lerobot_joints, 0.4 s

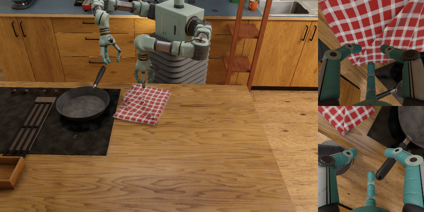R joints 107 28 -99 93 -93 75 -94, 552 -34 152, 14 40 -91, 72 -67 -18, 62, tips 0 -39 146, 34 20 147, -34 20 147. L joints 100 40 -92 97 -121 115 63, 517 216 106, 1 0 -100, 72 70 1, 45, tips 0 30 147, 27 -15 146, -26 -15 147. Torso joints 368. Camera 1378 1223 980, -55 -57 -62, -72 69 1
{"right_j1.pos": 107.2, "right_j2.pos": 28.5, "right_j3.pos": -98.8, "right_j4.pos": 93.2, "right_j5.pos": -93.1, "right_j6.pos": 75.1, "right_j7.pos": -93.6, "right_grip.pos": 44, "right_thumb_x.pos": 0.0, "right_thumb_y.pos": -39.0, "right_thumb_z.pos": 146.4, "right_index_x.pos": 34.0, "right_index_y.pos": 19.7, "right_index_z.pos": 146.6, "right_middle_x.pos": -33.8, "right_middle_y.pos": 19.7, "right_middle_z.pos": 146.6, "left_j1.pos": 99.9, "left_j2.pos": 40.3, "left_j3.pos": -91.7, "left_j4.pos": 97.0, "left_j5.pos": -120.6, "left_j6.pos": 114.7, "left_j7.pos": 63.0, "left_grip.pos": 31, "left_thumb_x.pos": 0.0, "left_thumb_y.pos": 30.3, "left_thumb_z.pos": 146.8, "left_index_x.pos": 26.5, "left_index_y.pos": -15.2, "left_index_z.pos": 146.5, "left_middle_x.pos": -26.0, "left_middle_y.pos": -14.7, "left_middle_z.pos": 146.6, "t1.pos": 368.1}

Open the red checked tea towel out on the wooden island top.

{"right_j1.pos": 107.2, "right_j2.pos": 28.4, "right_j3.pos": -98.8, "right_j4.pos": 93.1, "right_j5.pos": -93.1, "right_j6.pos": 75.1, "right_j7.pos": -93.6, "right_grip.pos": 44, "right_thumb_x.pos": 0.0, "right_thumb_y.pos": -38.8, "right_thumb_z.pos": 146.6, "right_index_x.pos": 33.7, "right_index_y.pos": 20.1, "right_index_z.pos": 146.8, "right_middle_x.pos": -33.7, "right_middle_y.pos": 19.8, "right_middle_z.pos": 146.7, "left_j1.pos": 98.7, "left_j2.pos": 52.5, "left_j3.pos": -90.2, "left_j4.pos": 116.1, "left_j5.pos": -120.7, "left_j6.pos": 115.0, "left_j7.pos": 69.9, "left_grip.pos": 31, "left_thumb_x.pos": 0.0, "left_thumb_y.pos": 30.2, "left_thumb_z.pos": 146.7, "left_index_x.pos": 26.5, "left_index_y.pos": -15.1, "left_index_z.pos": 146.5, "left_middle_x.pos": -25.9, "left_middle_y.pos": -14.6, "left_middle_z.pos": 146.7, "t1.pos": 368.1}
